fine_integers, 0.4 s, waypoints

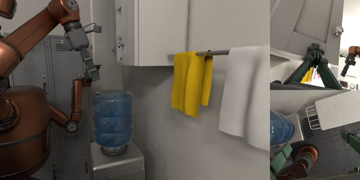R 441 -421 1509, 34 0 -94, 0 -100 0, 138. L 536 86 1573, 38 -68 63, -88 -48 1, 0. Camera 381 -1054 1574, 34 92 -18, 94 -34 0
44145,-42057,150865,-30936,-6,-5368,13800,53650,8555,157254,9163,-5323,19125,0

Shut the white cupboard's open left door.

44170,-42115,150821,-30929,-5,-5363,13800,58766,4622,157638,12023,-5321,20327,3
